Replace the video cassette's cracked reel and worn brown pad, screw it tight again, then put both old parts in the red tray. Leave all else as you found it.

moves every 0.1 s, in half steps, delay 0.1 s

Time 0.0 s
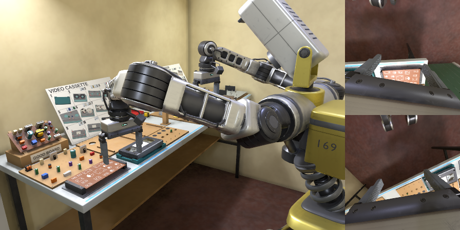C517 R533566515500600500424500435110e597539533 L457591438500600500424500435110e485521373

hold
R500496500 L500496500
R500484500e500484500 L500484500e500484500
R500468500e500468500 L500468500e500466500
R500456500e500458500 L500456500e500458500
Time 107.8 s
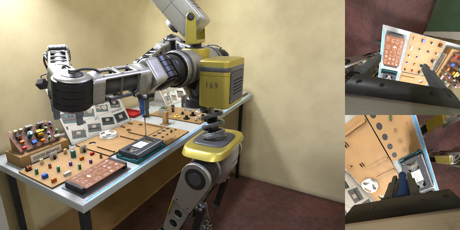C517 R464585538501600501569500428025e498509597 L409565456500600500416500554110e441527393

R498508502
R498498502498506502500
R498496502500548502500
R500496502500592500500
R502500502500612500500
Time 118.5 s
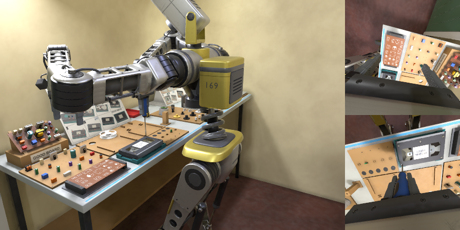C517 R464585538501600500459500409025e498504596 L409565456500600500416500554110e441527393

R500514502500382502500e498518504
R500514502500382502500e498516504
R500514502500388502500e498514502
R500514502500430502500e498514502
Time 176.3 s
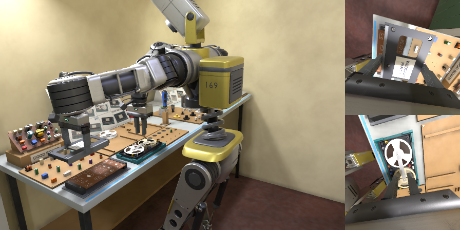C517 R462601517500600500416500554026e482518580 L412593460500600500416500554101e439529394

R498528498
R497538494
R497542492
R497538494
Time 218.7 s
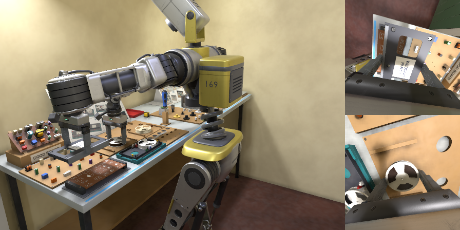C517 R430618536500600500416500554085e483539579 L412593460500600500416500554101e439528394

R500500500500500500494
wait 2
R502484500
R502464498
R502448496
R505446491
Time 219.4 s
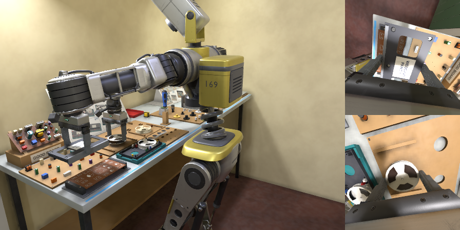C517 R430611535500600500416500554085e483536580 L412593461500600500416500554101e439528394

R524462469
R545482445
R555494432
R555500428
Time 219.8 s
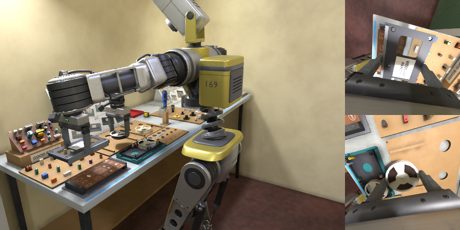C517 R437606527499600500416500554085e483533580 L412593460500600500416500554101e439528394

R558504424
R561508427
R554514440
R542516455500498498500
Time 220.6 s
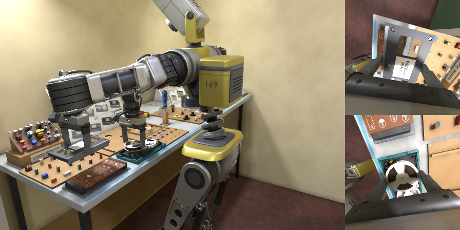C517 R455610505500600499415500553085e479536571 L412593461500600500416500554101e439528394

hold
hold
R498510502
R498520502
R500522500
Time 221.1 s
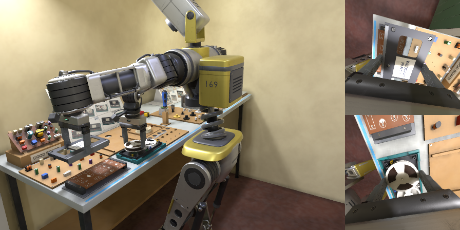C517 R455611506500600499415500553085e479537571 L412593460500600500416500554101e439528394

R500518500
R500518500
R500516500
R500508500
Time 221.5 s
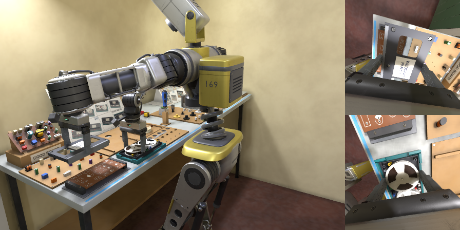C517 R455616505500600499415500553085e479540570 L412593460500600500416500554101e439528394

R500502500
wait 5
R500502500
hold
hold
hold
R498500502
hold
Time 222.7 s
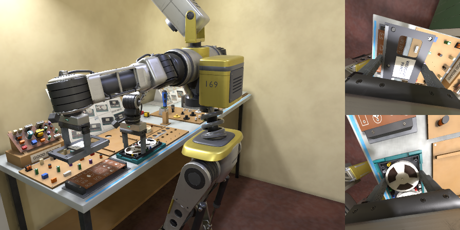C517 R455617506500600500415500553085e479540570 L412593460500600500416500554101e439528394

hold
R500502500
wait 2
R500502500500500500514
R500502500500500500511
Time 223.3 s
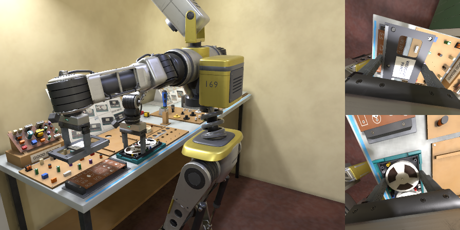C517 R455617506500600500415500553087e479540570 L412593460500600500416500554101e439528394

hold
hold
R500490500
R500474500
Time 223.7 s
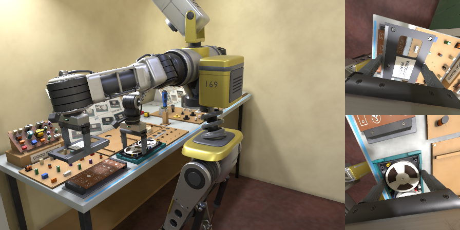C517 R455617506500600500415500553096e479539570 L412593460500600500416500554101e439528394

R503462506500500500496
R508458515
R518468536500500500488
R530486568
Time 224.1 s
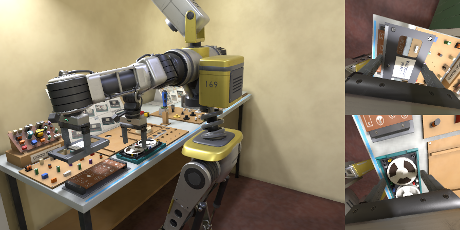C517 R456608508499600499415500553081e481534576 L412593460500600500416500554101e439528394

R539498589500500498487
R543502596
R545504594500500500486
R545504594
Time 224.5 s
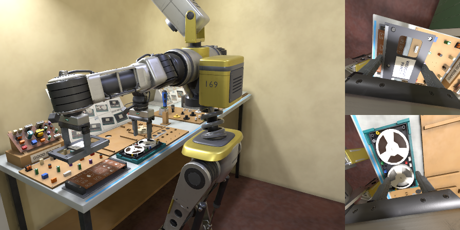C517 R465608528500600499415500553054e493532594 L412593461500600500416500554101e439528394

R543504594502500498487
R541506594
R538506585500500500490e580482556
R535502575
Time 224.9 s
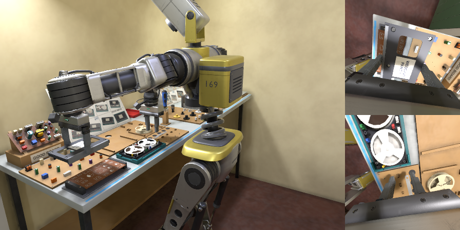C517 R474609549500600500415500553030e510528609 L412593460500600500416500554101e439528394

R527500558500500498496
R521502541
R513502524
R505500511
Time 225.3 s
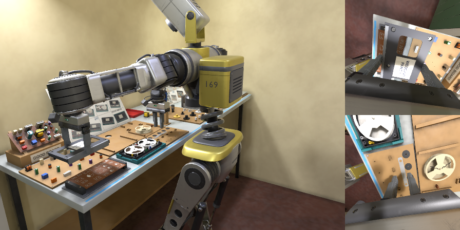C517 R480609560500600499415501553026e521527614 L412593460500600500416500554101e439528394

hold
hold
hold
R500518500
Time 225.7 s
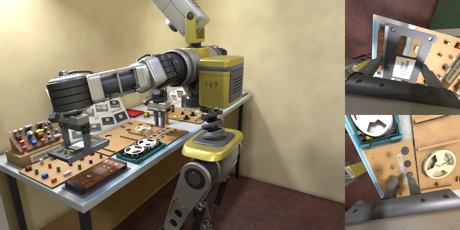C517 R480609561500600500415501553026e521527614 L412593460500600500416500554101e439528394

R500536500500502500500
R498542500
R500540500
R502534500
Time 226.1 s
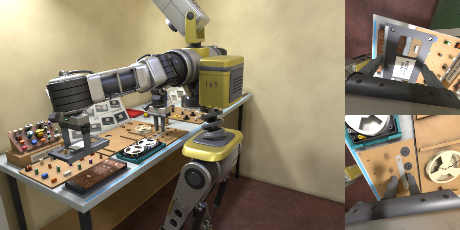C517 R480618561501600500416501554026e519532613 L412593460500600500416500554101e439528394

R502526500
R502514500
R500504500
R500504500500500500483
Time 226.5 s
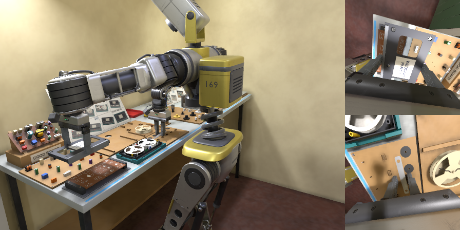C517 R480621561500600500416500554026e519534613 L412593460500600500416500554101e439528394

hold
R500504500500500500500
hold
hold
R502504500500500500495
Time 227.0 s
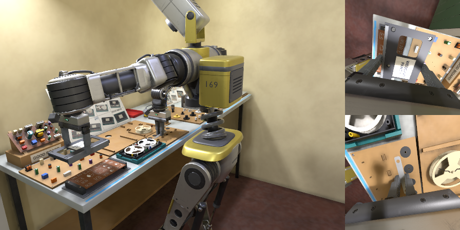C517 R480621561500600500416500554013e519534613 L412593460500600500416500554101e439528394

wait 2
R500488500
R500470498e500478502
R498452496e502466504
R497444490
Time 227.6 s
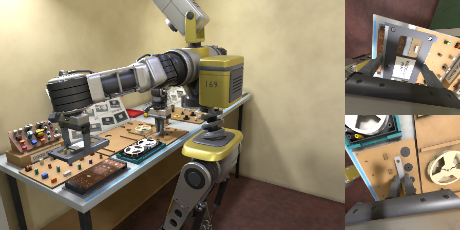C517 R480615560500600500416500554013e520530613 L412593460500600500416500554101e439528394

R484456464
R474476436
R468490419
R466498413500502500500
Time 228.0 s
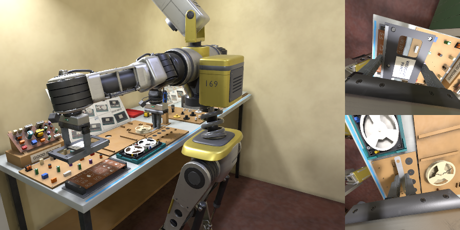C517 R475608548500600500416500554013e508529607 L412593460500600500416500554101e439528394

R466498411e421512440
R465498411e425510434
R463502411e432514429
R464506415
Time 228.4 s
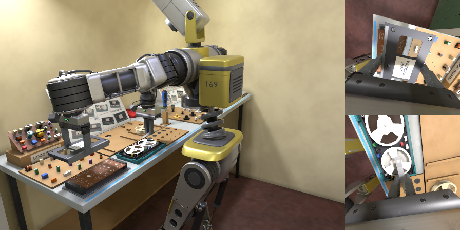C517 R467608528500600500416500555013e491532592 L412593460500600500416500554101e439528394

R468508430
R474512446
R482510468
R490506483
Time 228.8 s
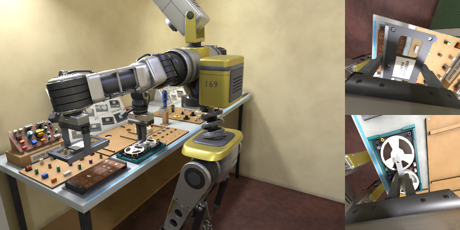C517 R461610516500600500416500555013e484535581 L412593460500600500416500554101e439528394

R495504493
hold
R500500500
hold
R500502500
R500512500
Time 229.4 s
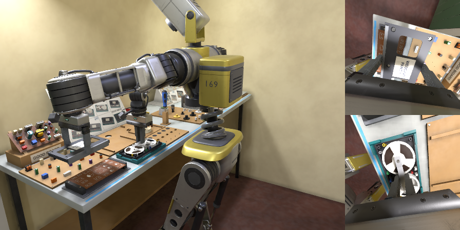C517 R461611515500600500416500555013e483536580 L412593460500600500416500554101e439528394

R500520500
R500520500
R500516500
R500510502
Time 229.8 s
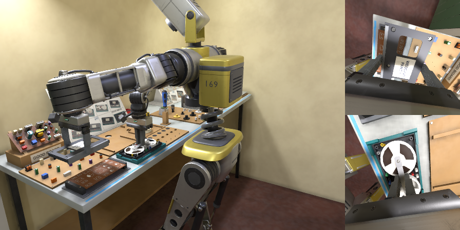C517 R461614515500600500416500555013e483538580 L412593460500600500416500554101e439528394

R500504502500502500500
hold
hold
R500500500500500500500
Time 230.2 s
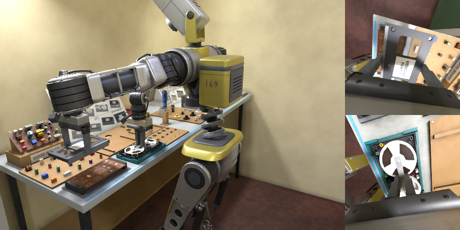C517 R461615515500600500417500555013e484538580 L412593460500600500416500554101e439528394

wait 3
R500500500500500500514
R500500500500500500511
hold
hold
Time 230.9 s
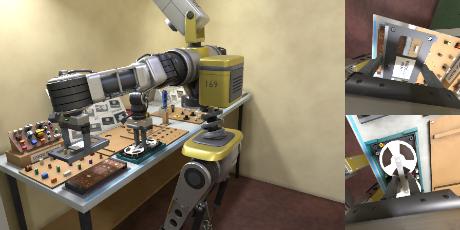C517 R461615515500600500417500555024e484538580 L412593460500600500416500554101e439528394

R500494500
R502480502
R504464502500504500500
R507456505500512500500
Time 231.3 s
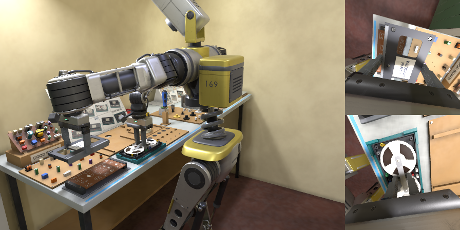C517 R461612515500600500417500556024e484536581 L412593460500600500416500554101e439528394

R518456514500530500500
R537466531500558500500
R553478545500578500500 L505500505
R558486549500586500500 L514500514
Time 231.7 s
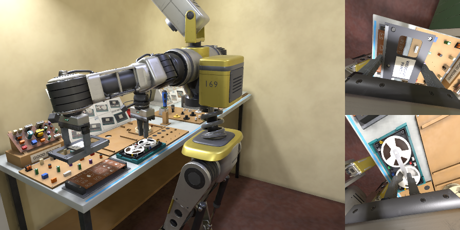C517 R467603520500600500439500579024e489533589 L412593461500600500416500554101e439528394

R559492547500586498500 L527502527
R555494543498586496500 L541504541
R552496537495586489507e551510544 L552506553
R547502526491582479500e551514541 L561508562
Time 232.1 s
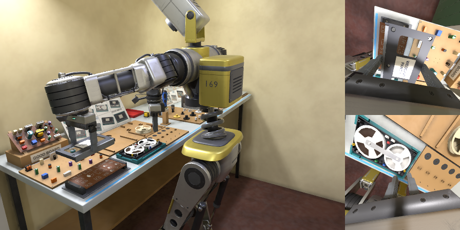C517 R480601530501600498501502600027e500535601 L419594468500600500416500554101e434532399

R544506517485580472507 L566510569
R543508513482580470500 L566510570
R541508511481576472505 L564510572
R537508511483572474500 L566512572
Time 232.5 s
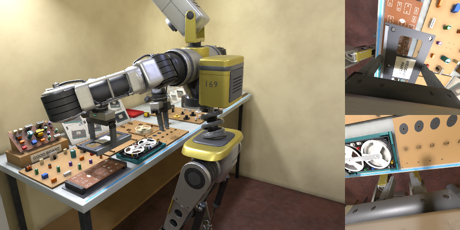C517 R490603534516597481560506580044e515540609 L433596483500600500416500554101e425541414

R529506508485562476500 L566512570
R519504506488544482500 L564508568e474536596
R512502503493528489500 L561510564
L559518564
